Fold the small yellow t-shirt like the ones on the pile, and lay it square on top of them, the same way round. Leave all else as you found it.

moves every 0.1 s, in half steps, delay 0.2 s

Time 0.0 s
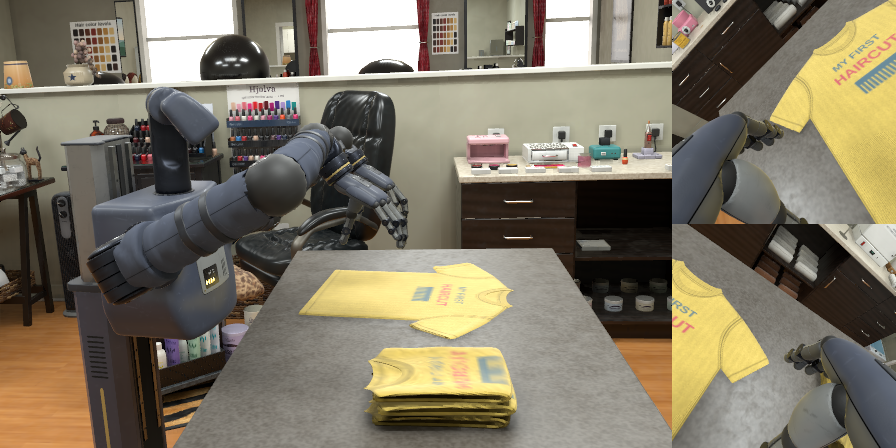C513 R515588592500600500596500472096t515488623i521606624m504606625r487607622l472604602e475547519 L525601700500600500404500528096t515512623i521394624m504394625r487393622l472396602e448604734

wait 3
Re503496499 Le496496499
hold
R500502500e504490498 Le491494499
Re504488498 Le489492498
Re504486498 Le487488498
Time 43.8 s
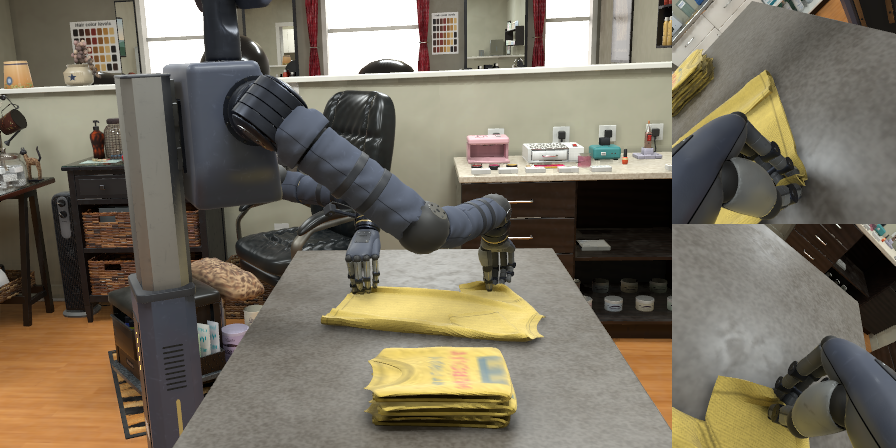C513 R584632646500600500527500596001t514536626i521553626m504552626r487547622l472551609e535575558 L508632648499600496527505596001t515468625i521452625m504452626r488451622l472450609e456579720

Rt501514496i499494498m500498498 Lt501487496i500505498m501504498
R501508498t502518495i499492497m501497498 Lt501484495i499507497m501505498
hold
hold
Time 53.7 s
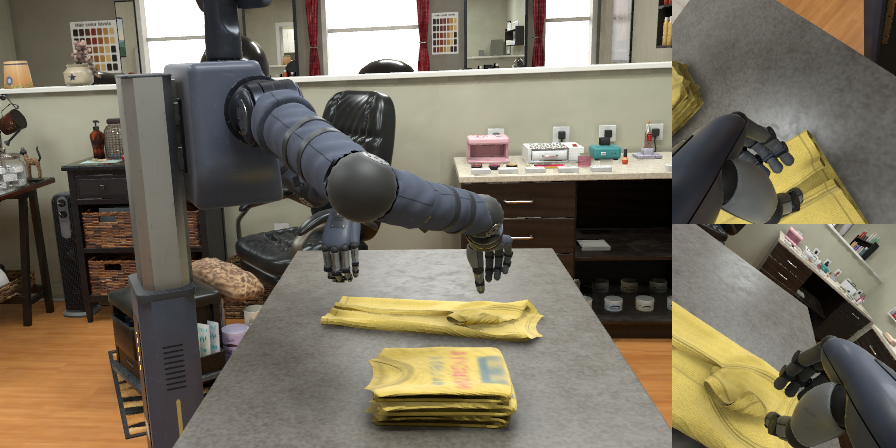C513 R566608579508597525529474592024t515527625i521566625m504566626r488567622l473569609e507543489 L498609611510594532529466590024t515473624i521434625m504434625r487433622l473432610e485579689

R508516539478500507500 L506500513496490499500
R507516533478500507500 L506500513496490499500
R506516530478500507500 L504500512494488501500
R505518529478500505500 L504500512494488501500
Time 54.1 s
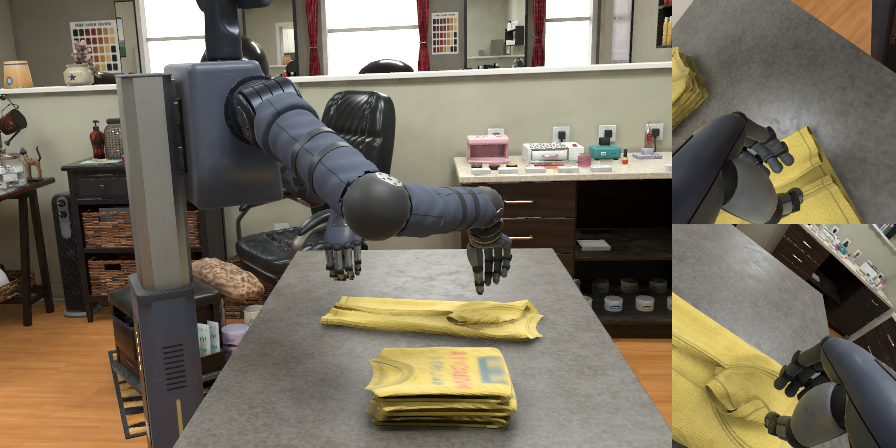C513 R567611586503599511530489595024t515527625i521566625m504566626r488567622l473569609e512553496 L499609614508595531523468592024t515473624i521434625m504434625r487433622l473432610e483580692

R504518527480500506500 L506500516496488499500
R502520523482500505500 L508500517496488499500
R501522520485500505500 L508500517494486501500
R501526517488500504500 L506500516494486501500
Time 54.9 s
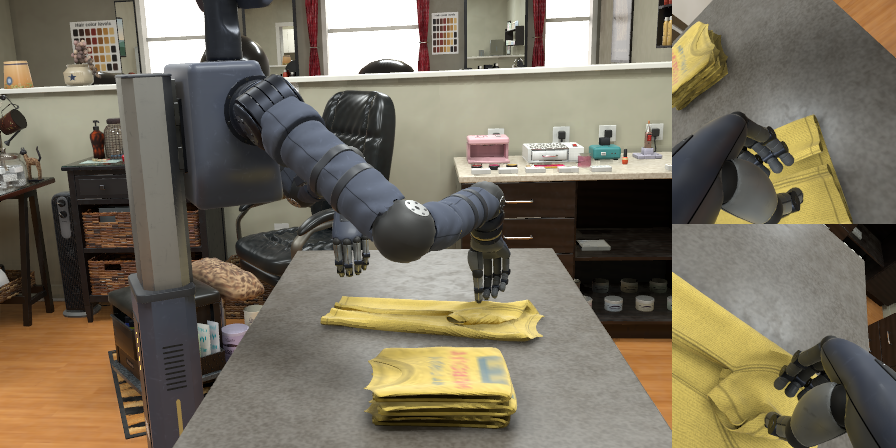C513 R568621595495599486530515594024t515527625i521566625m504566626r488567622l473569609e523565512 L501609620502597525505475597024t515473624i521434625m504434625r487433622l473432610e476581700

R501518506494500501500 L508500517494484501500
R499512494 L506498516493484500500
R495508485 L505500515493484500500
R494504480 L503500514493484500500
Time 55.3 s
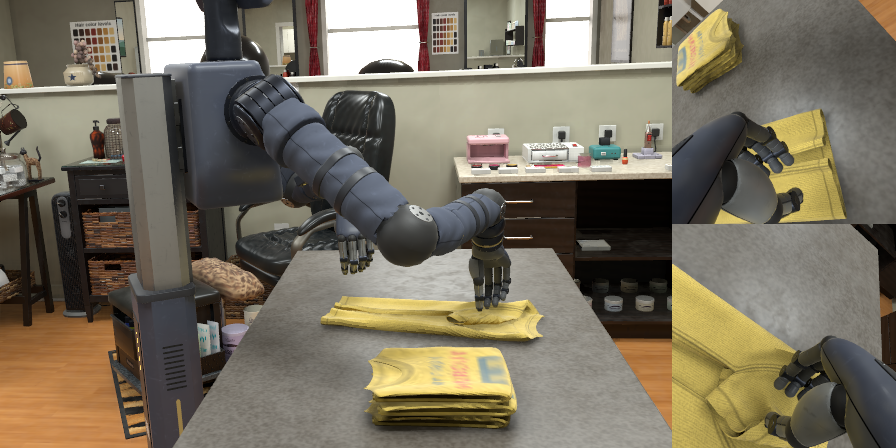C513 R569625597494598481530520593024t515527625i521566625m504566626r488567622l473569609e524568516 L502609623499598520494480598024t515473624i521434625m504434625r487433622l473432610e471582705

R493502478 L503498514494484501500
R494502477 L505498515496484499500
R494502480 L506500513494484498500
R494502480 L504502512494484498500
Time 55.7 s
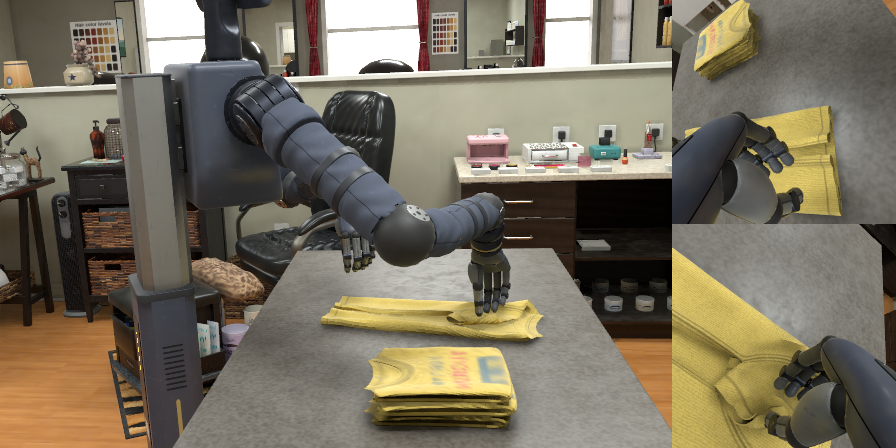C513 R568627593494598480530521593024t515527625i521566625m504566626r488567622l473569609e523567513 L503609626497599515482485597024t515473624i521434625m504434625r487433622l473432610e466583708

R493502481 L504500512494484498500
R494502480 L503500514494484498500
R494500477 L505502515494484498500
R493500478 L506502513494484498500
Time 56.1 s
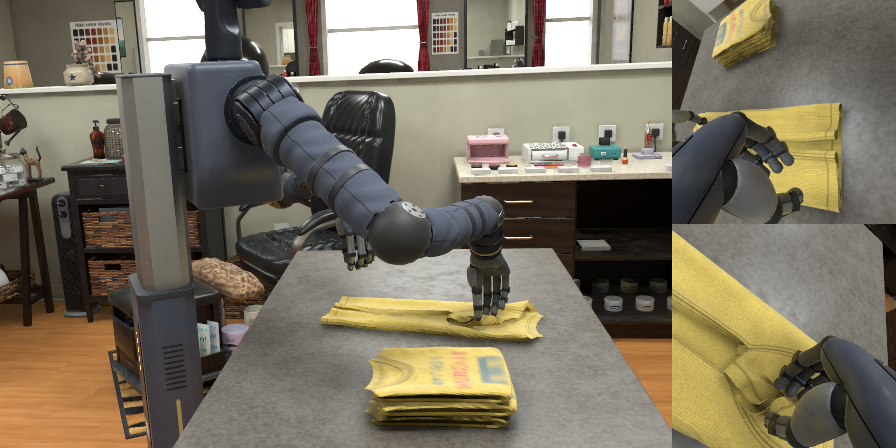C513 R567627589494598481530520593024t515527625i521566625m504566626r488567622l473569609e521565510 L504609629496599510470489595024t515473624i521434625m504434625r487433622l473432610e461584711

R493502478 L504502512494484498500
R494502477 L505502511495484497500
R493502474 L505502511495484497500
R492502476 L503502509494484498500
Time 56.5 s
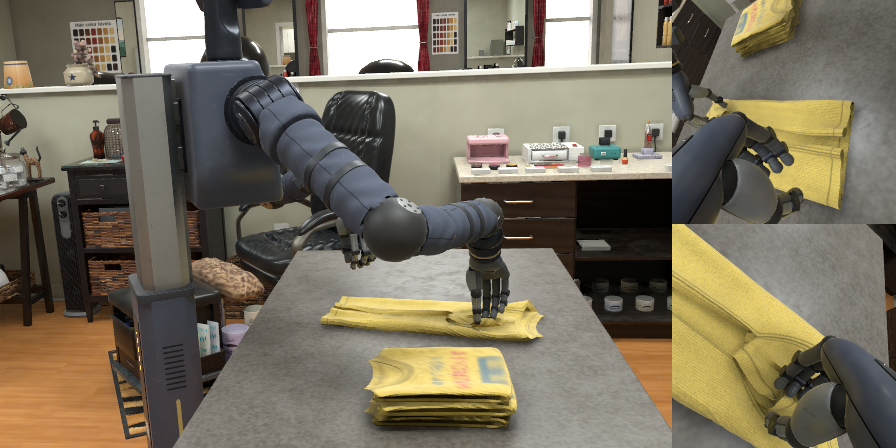C513 R565627584494598481530520593024t515527625i521566625m504566626r488567622l473569609e519563506 L505610631497600505459494591024t515473624i521434625m504434625r487433622l473432610e456584714

R493502478 L501504510494484498500
R494502480 L502504511494484498500
R495498482 L502504511494486498500
R495492482503502499500 L503502509496486499500
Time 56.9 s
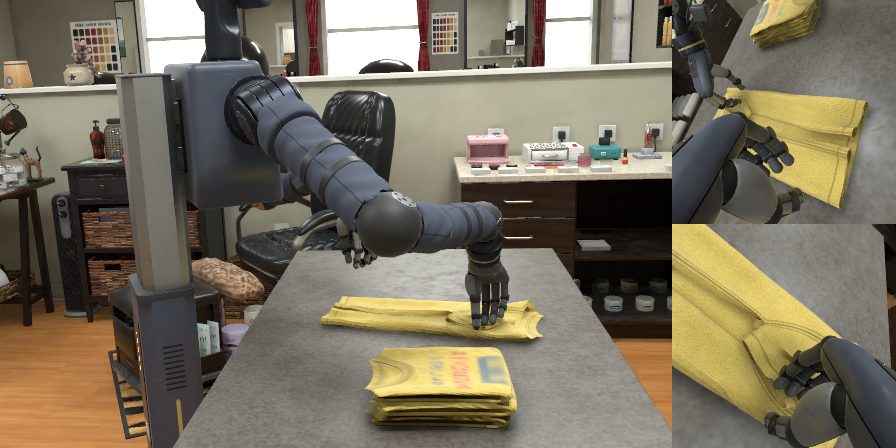C513 R564628579494598481530520593024t515527625i521566625m504566626r488567622l473569609e516560502 L506610633498600500448499586024t515473624i521434625m504434625r487433622l473432610e450585715

R494488484 L503502507496486499500
R493482486503502499500 L503502507495486497500
R494478491506502499500 L502502508495488497500
R494474494507506497500 L502502508496488499500
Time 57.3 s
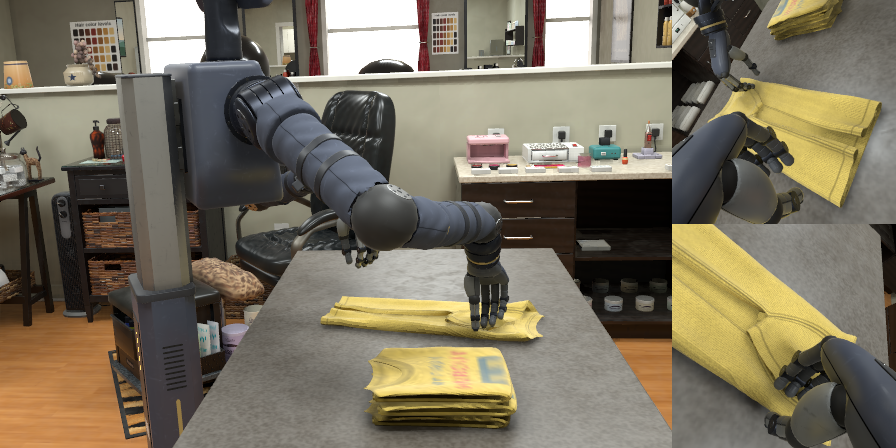C513 R563627575494598482531519593024t515527625i521566625m504566626r488567622l473569609e514556499 L507611635499600496440502580024t515473624i521434625m504434625r487433622l473432610e446586716

R494472498509510497500 L503502507496488499500
R490470501509510497500 L501502506496488499500
R488468500509510497500 L501502506497490498500
R487462501511512495500 L501502506497490498500
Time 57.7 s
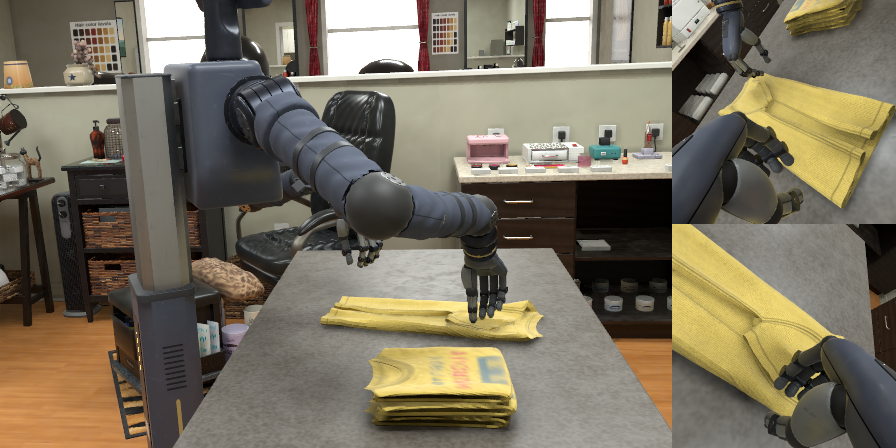C513 R561621574495599487535514593024t515527625i521566625m504566626r488567622l473569609e512551495 L507611636501600493433506574024t515473624i521434625m504434625r487433622l473432610e442586717

R487462501509510497500 L502502504498492499500
R492476502506506499500 L501500503498494499500
L500500500
hold
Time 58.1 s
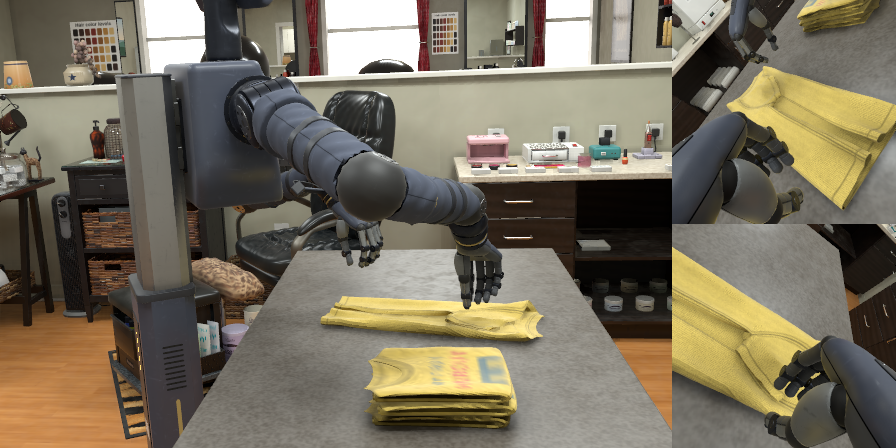C513 R559614574498600494542506590024t515527625i521566625m504566626r488567622l473569609e510543490 L508612637502600490427508568024t515473624i521434625m504434625r487433622l473432610e438587716

R502500501
hold
hold
L500498500
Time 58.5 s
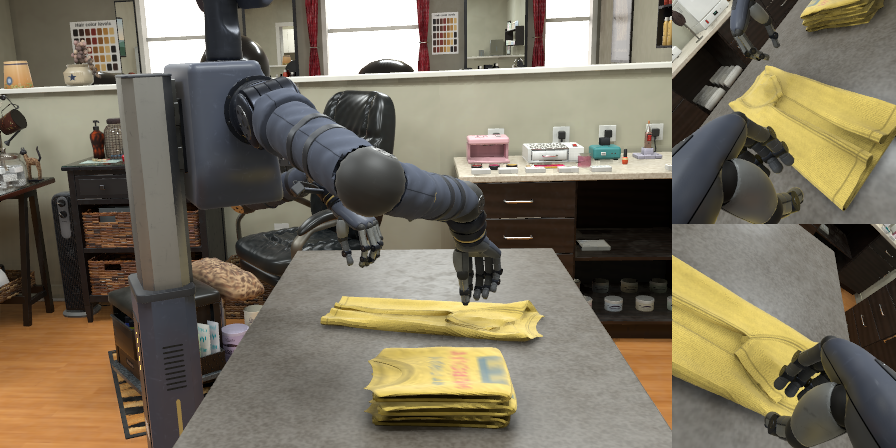C513 R559613575497600495543506590024t515527625i521566625m504566626r488567622l473569609e510542490 L508612637503599490427509567024t515473624i521434625m504434625r487433622l473432610e438587716

hold
hold
hold
R488498504501506498500t500493499i500508500m500508499r500508500l500508500
R476498508504514498500
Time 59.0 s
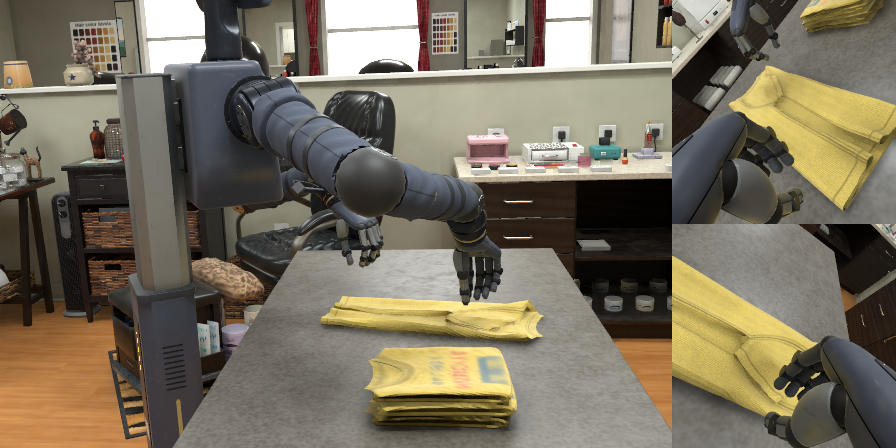C513 R559613575497600495543506590024t515527625i521566625m504566626r488567622l473569609e510542490 L508612637503599490427509567024t515473624i521434625m504434625r487433622l473432610e438587716

R469498511504520498500t500494500m500506500
R466500511503522499500
R464498515503522499500
R462498514504524498500
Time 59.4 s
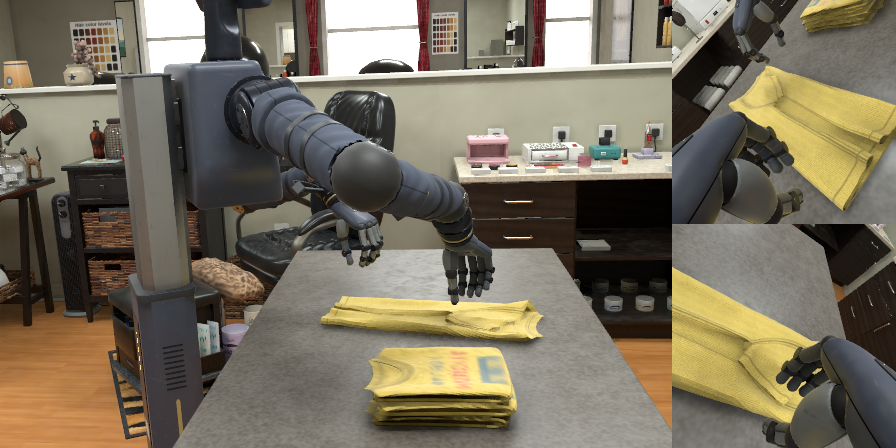C513 R554613576498600497553503585039t515520624i521574625m504574625r488574622l473576609e508540489 L508612637503599490427509567024t515473624i521434625m504434625r487433622l473432610e438587716

R458498513504526498500
R454498515504528498500
R453498517504528498500
R456498516504528498500
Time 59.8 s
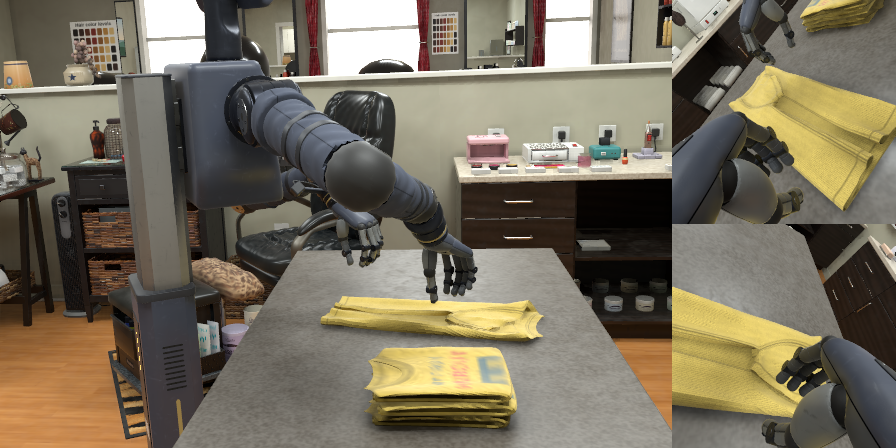C513 R545612579499600500567500574040t515520625i521574625m504574625r488575622l473576609e506540488 L508612637503599490427509567024t515473624i521434625m504434625r487433622l473432610e438587716

R454500515504528498500
R460504514504526498500e483544508
R476504508503518499500
hold
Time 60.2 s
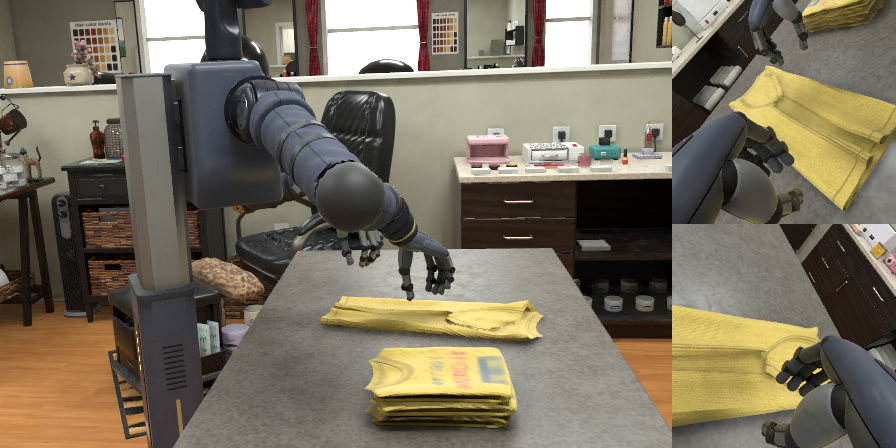C513 R536612583502600503581497558040t515520625i521574625m504574625r488575622l473576609e503547488 L508612637503599490427509567024t515473624i521434625m504434625r487433622l473432610e438587716

L500500500
R500500500
hold
hold
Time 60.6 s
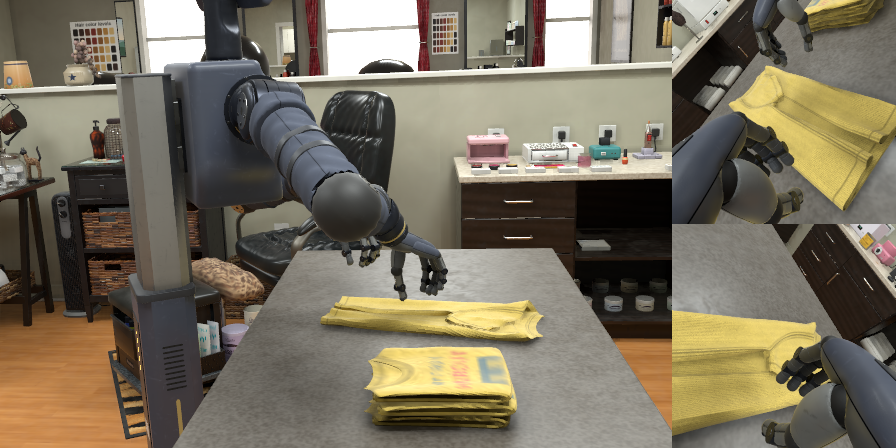C513 R534612584502600504584496554040t515520625i521574625m504574625r488575622l473576609e501550489 L508612637503599490427509567024t515473624i521434625m504434625r487433622l473432610e438587716

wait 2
R502500501 L502500501 B500500499
R502500504 B499500498
R506500506500498500500 L504500505 B498500496
R506500506 L504500505 B497500494
R507500507 L506500506500498500500 B496500492
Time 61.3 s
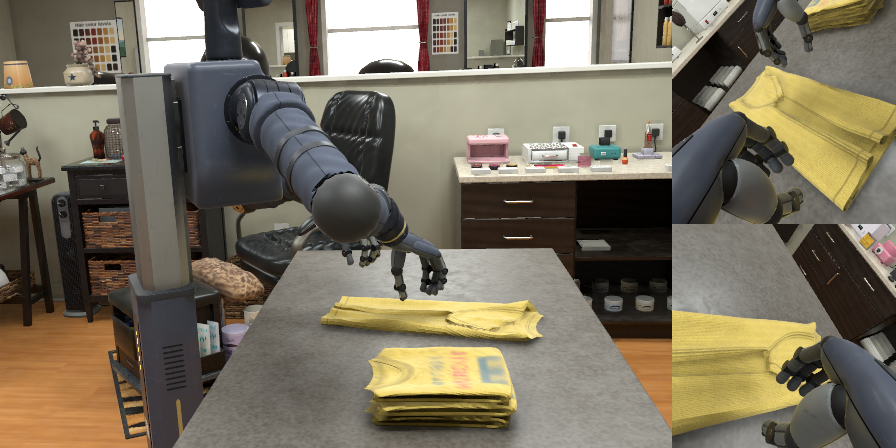C513 R534612584502600504584496554040t515520625i521574625m504574625r488575622l473576609e501551489 L508611637503599490427509568024t515473624i521434625m504434625r487433622l473432610e438587716

R511500509500498500500 L506500509 B495500491
R513500513 L507498512500498500500 B494500489
R515500517500496500500 L508498513500496500500 B493500487
R517500521500496500500 L509500515500494500500 B493500486
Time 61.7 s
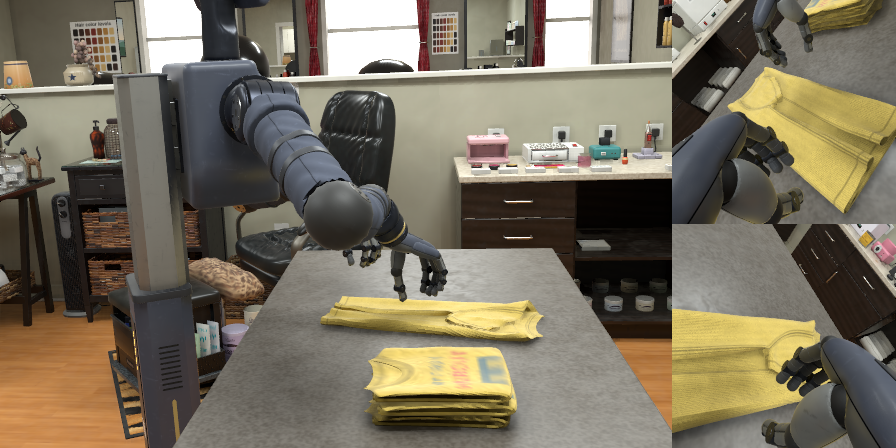C513 R534613583502600504585496553040t515520625i521574625m504574625r488575622l473576609e498553488 L508612637502599490427509568024t515473624i521434625m504434625r487433622l473432610e439586716

R519498522500496500500 L510500518 B492500485
R521500526500494500500 L510500521500496500500 B491500484
R523500527501494498500 L513500523500494500500 B490500482
R524498530501494498500 L513500523500492500500 B490500481
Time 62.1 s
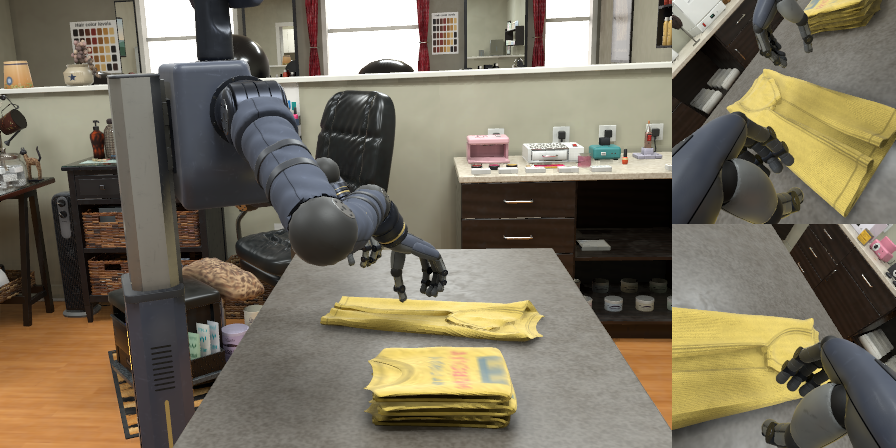C513 R534613582502600504585497552040t515520625i521574625m504574625r488575622l473576609e492559488 L509611636502599490428509569024t515473624i521434625m504434625r487433622l473432610e440585716

R526498529500494500500 L512500525500492500500 B489500480
R529500533500492500500 L511500527500492500500 B489500479
R529500536500492500500 L513500528500492500500 B488500478
R528500538500492500500 L515500529500492500500 B488500478
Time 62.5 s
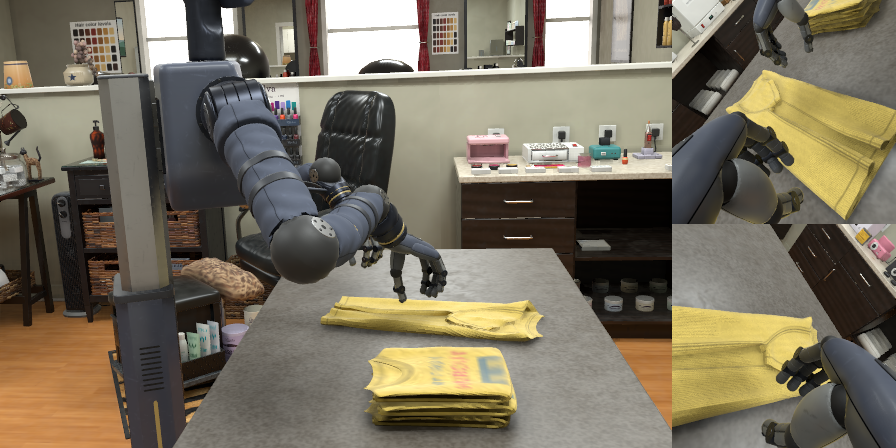C513 R534612581502600504586496552040t515520625i521574625m504574625r488575622l473576609e486565489 L509611635502599490429509569024t515473624i521434625m504434625r487433622l473432610e441584717

R530500539500492500500 L515500532500492500500 B487500477
R531500540500490500500 L514500533500492500500 B487500476
R533498541501490498500 L514500533500490500500 B487500475
R533498541501490498500 L514500533500490500500 B487500475
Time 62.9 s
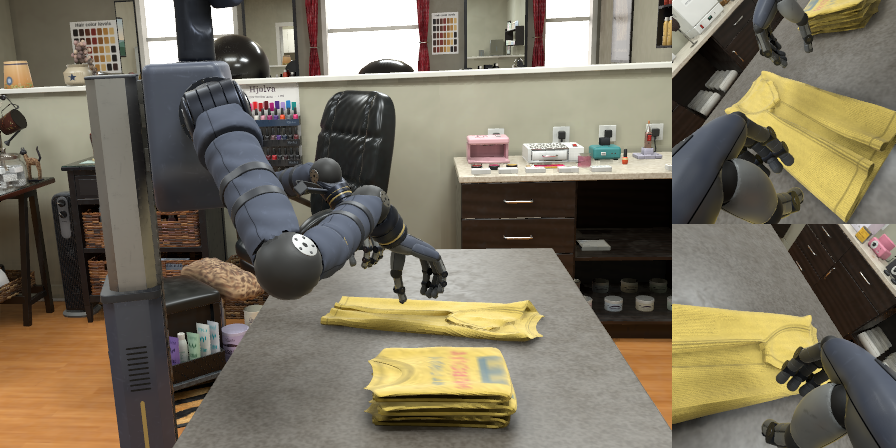C513 R534613580502600504586497551040t515520625i521574625m504574625r488575622l473576609e479571492 L509611635502599490429509570024t515473624i521434625m504434625r487433622l473432610e442581717

R535500542500492500500 L516500534500490500500 B486500475
R534500544500492500500 L516500534500490500500 B486500474
R533500545500490500500 L515500536500490500500 B486500474
R534498544501490498500 L515500536500490500500 B487500474
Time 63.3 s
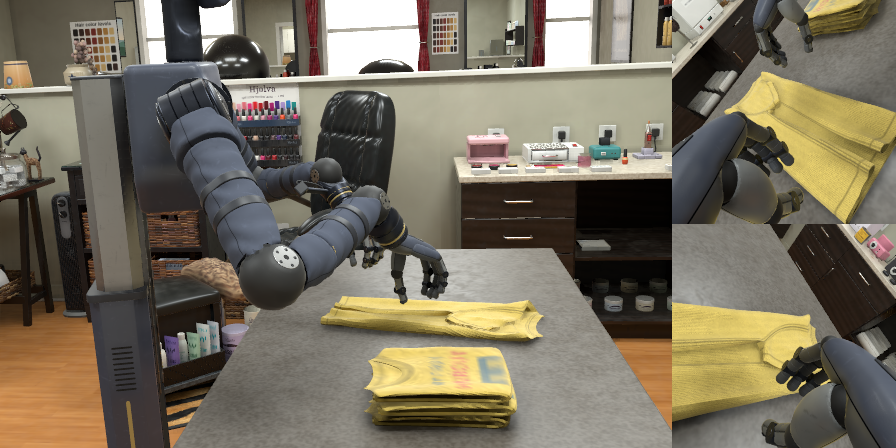C513 R534613579502600504586497551040t515520625i521574625m504574625r488575622l473576609e473576495 L509611634502599490429509570024t515473624i521434625m504434625r487433622l473432610e442579718

R535498545501490498500 L515500536500490500500 B487500475
R534500546500490500500 L515500536500490500500 B487500475
R533500545500490500500 L515500536500490500500 B486500476
R531500544500490500500 L513500535501490498500 B487500476
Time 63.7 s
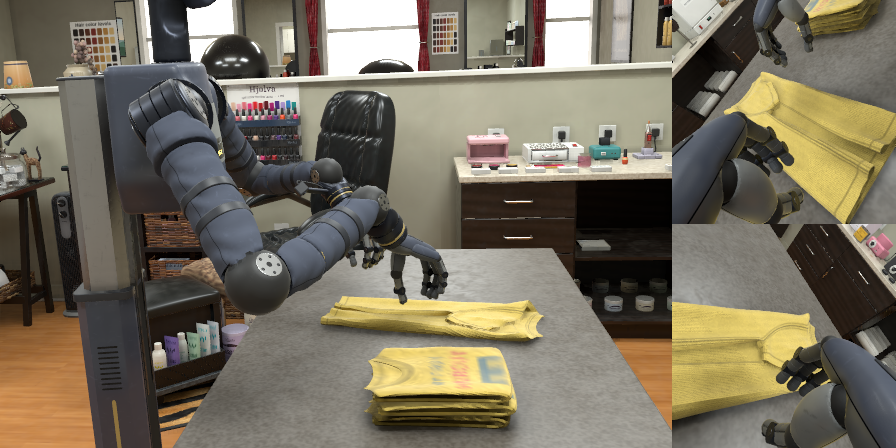C513 R534613579502600504586496551040t515520625i521574625m504574625r488575622l473576609e468578498 L510611634502599489429509570024t515473624i521434625m504434625r487433622l473432610e443576718

R531498544501490498500 L511500534501490498500 B487500477
R532498542501490498500 L512500532500490500500 B488500477
R529500540500490500500 L513500535500490500500 B488500478
R528500538500492500500 L511500534500492500500 B489500479
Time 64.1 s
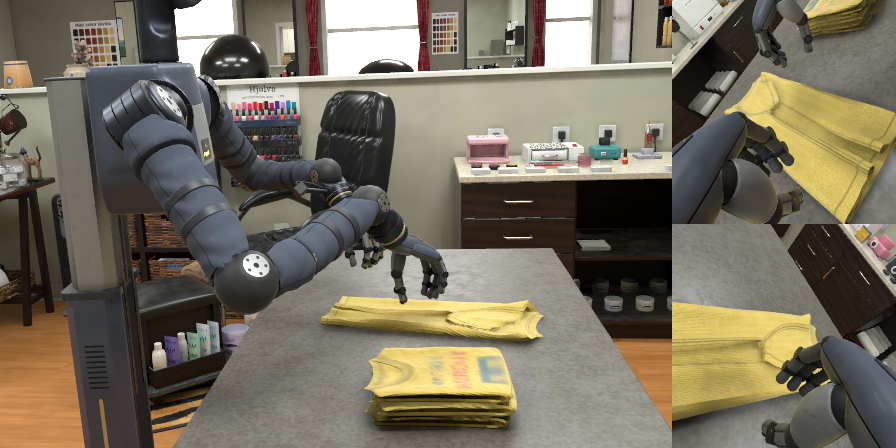C513 R534612579502600504586496551040t515520625i521574625m504574625r488575622l473576609e463579503 L509611634502599490429509570024t515473624i521434625m504434625r487433622l473432610e443572719

R527500539500492500500 L510500533500492500500 B489500481
R525500538500492500500 L509498530500492500500 B490500482
R524498537501492498500 L509500527500492500500 B491500483
R523500534501492498500 L510500525500492500500 B491500484
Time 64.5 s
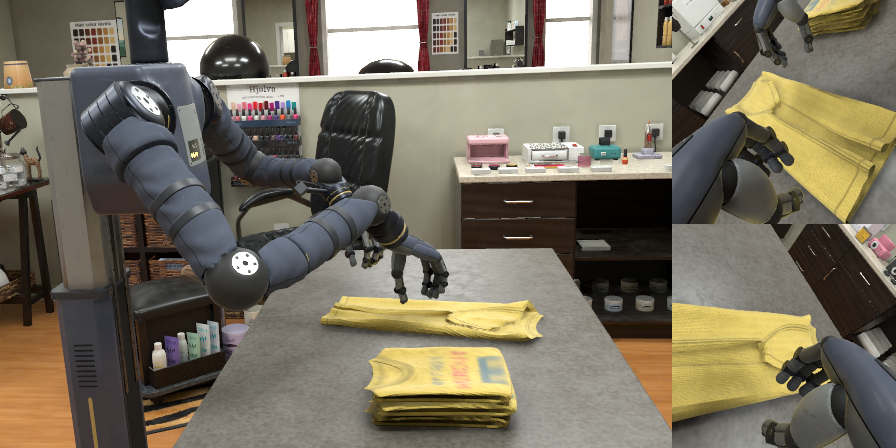C513 R534613580502600504585497552040t515520625i521574625m504574625r488575622l473576609e459579507 L509611634502599490429509570024t515473624i521434625m504434625r487433622l473432610e443569720

R521500530500494500500 L507500526502492501500 B492500485
R517500528500494500500 L505500525500494500500 B493500487
R516498527500494500500 L505500522500494500500 B494500488
R515500524500494500500 L506500520500494500500 B494500490
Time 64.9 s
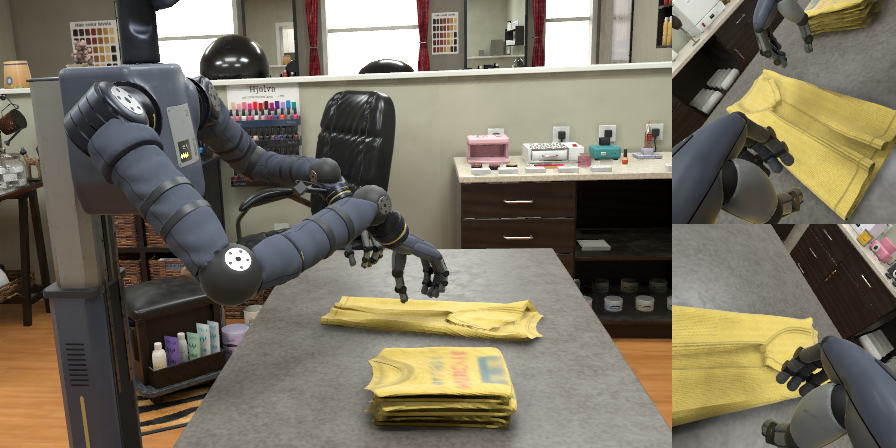C513 R534613581502600504585496552040t515520625i521574625m504574625r488575622l473576609e456578510 L509611635502599490428508569024t515473624i521434625m504434625r487433622l473432610e443566721

R513500523 L503500517500496500500 B495500492
R510500521501496498500 L502500516500496500500 B496500494
R507498519501496498500 L500500514500496500500 B497500495
R506500513500496500500 L500500512 B498500496
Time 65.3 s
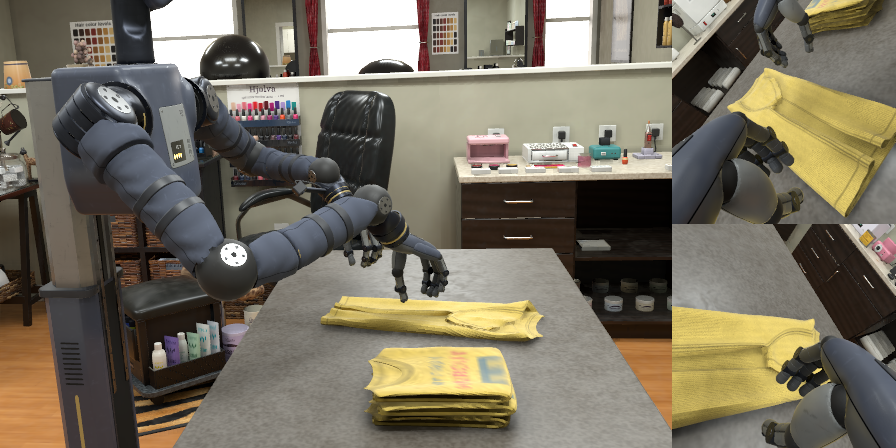C513 R534613582501600504585497553040t515520625i521574625m504574625r488575622l473576609e455577513 L509611636502599490427509568024t515473624i521434625m504434625r487433622l473432610e443563722

R503500509 L500500507500498500500
R502500508 L500500507
R502500508 L498500506500498500500
R501500506500498500500
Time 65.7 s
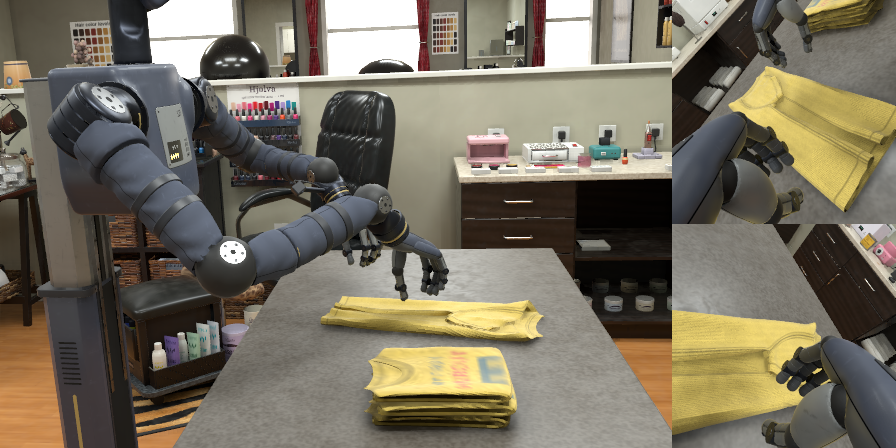C513 R534612584502600504584496554040t515520625i521574625m504574625r488575622l473576609e455577515 L508611637502599490427509568024t515473624i521434625m504434625r487433622l473432610e443561723

L497500501
hold
hold
hold
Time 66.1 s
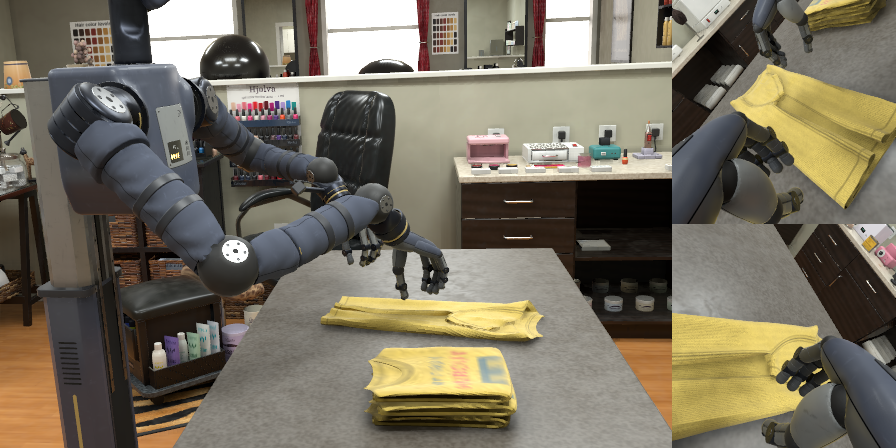C513 R535612585502600504583496555040t515520625i521574625m504574625r488575622l473576609e455577516 L508611638502599490426509567024t515473624i521434625m504434625r487433622l473432610e442560724

R487500506500504500500 L498504499t500507500i500492500m500492500r500492500l500492500
R472500510501508498500 L495508497
R463498512501510498500 L492508497
R459498511503512499500 L492508497
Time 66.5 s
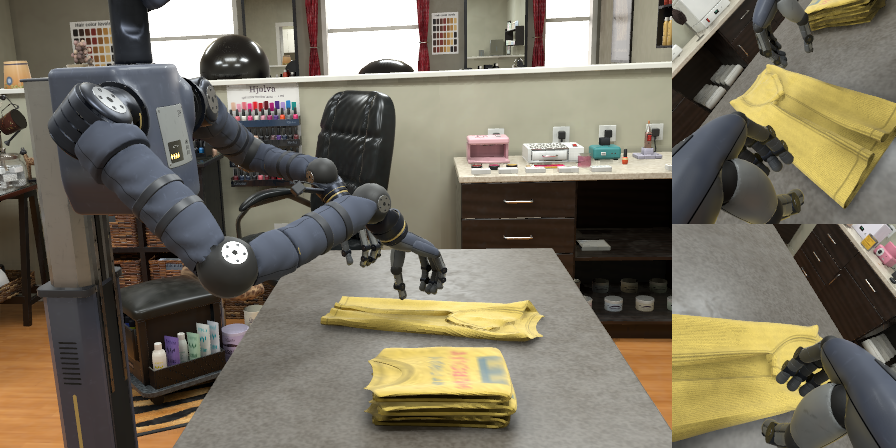C513 R533613586502600504584496554040t515520625i521574625m504574625r488575622l473576609e455577516 L508612638502599490426509567032t515476624i521430625m504430625r487429622l473427610e442561724

R457500515503512499500 L493508496
R455500518503512499500 L493510496
R452502519501514498500 L493512496
R449504519501514498500 L491512496
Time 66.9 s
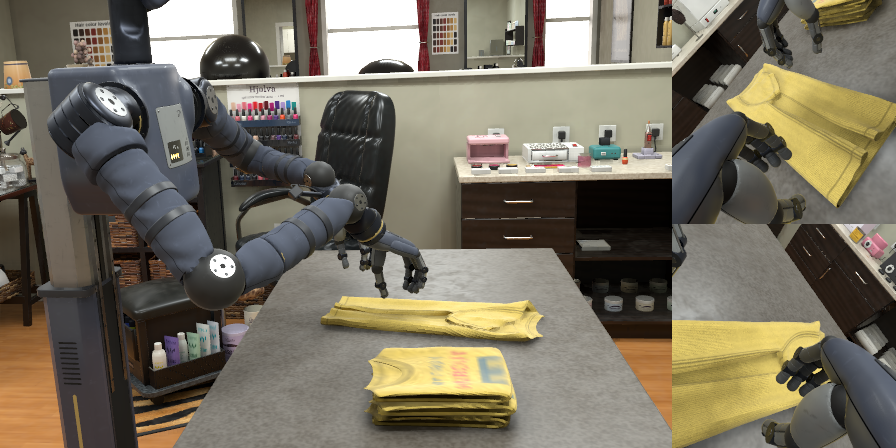C513 R524612589503600506589494546040t515520625i521574625m504574625r488575622l473576609e450582515 L506614637502599490426509567038t515480624i521426625m504426625r487425622l473424610e441562724

R449506519503514499500 L489512495
R451506520503516499500 L492512495
R452506519503516499500 L492512495
R452504519501514498500 L492512495
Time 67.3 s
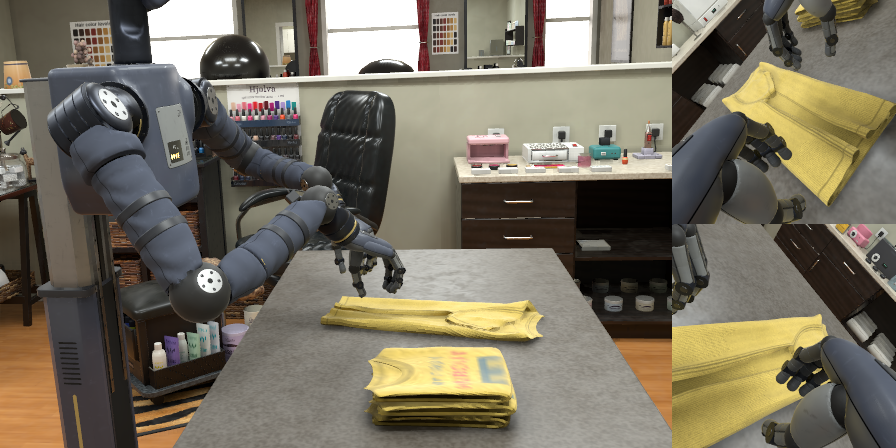C513 R514613593505600507593493536040t515520625i521574625m504574625r488575622l473576609e443587517 L504617636502599490426509567038t515480624i521426625m504426625r487425622l473424610e440563723

R450508518500514500500 L492512495
R453512517500512500500 L493512496
R456516516500512500500e475516512 L492512497
R457520518500510500500 L492512497
